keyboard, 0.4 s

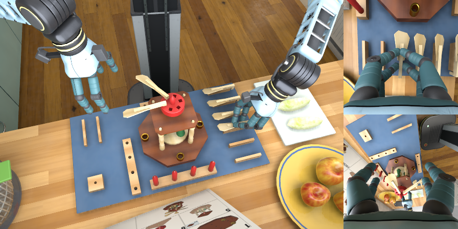R -164 495 366, 18 98 -1, 7 0 100, 99, tips 19 -58 131, 19 58 131, -19 58 131, -19 -58 131. L 199 680 377, -44 89 -12, -26 0 97, 0, tips 19 4 130, 19 -7 131, -19 -10 131, -19 10 131. Base. Camera 738, 0 86 51, 100 0 0

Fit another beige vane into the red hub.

R> x1 L> d2 r51 q9
